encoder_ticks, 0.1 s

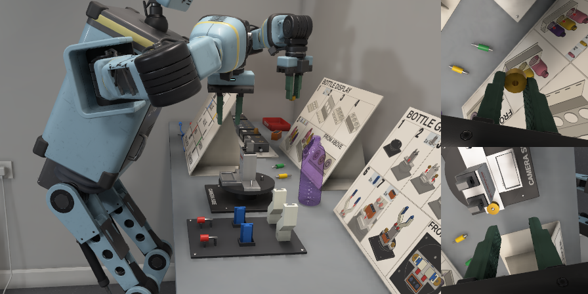R joints 126 59 -79 134 110 -96 -21, 343 -218 203, -1 8 -100, -99 -16 0, 33. L joints 128 20 -86 85 100 -101 16, 528 83 226, 2 3 -100, 76 65 3, 22. Torso joints 419. Base. Camera 401 -1239 425, -7 96 -28, 100 8 3
3482,2720,1152,3573,3303,955,1804,33,3506,2279,1075,3012,3181,896,2231,22,419,0,0,2048

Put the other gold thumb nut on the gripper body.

3487,2720,1156,3573,3308,952,1805,33,3519,2192,1081,2928,3200,900,2194,0,417,0,0,2048
